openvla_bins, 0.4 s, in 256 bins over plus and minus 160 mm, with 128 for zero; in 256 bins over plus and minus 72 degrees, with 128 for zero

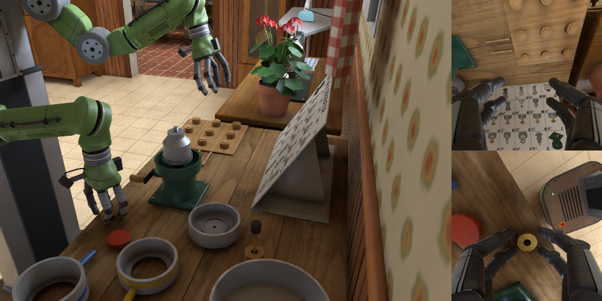R -289 150 892, -1 88 48, -69 -36 63, 38, tips 18 -27 146, 18 27 146, -18 27 146, -18 -26 146. L -29 -201 1123, 30 90 33, 43 -43 79, 69, tips 19 43 146, 18 -43 146, -18 -43 146, -18 42 146. Base. Camera 574, 1 -88 -48

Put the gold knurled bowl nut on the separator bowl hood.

127 128 128 128 128 128 64 128 132 128 128 124 128 128 124 128 128 132 128 128 128 128 128 128 128 142 128 128 128 128 128 128 128 128 128 128 128 128 128 128 128
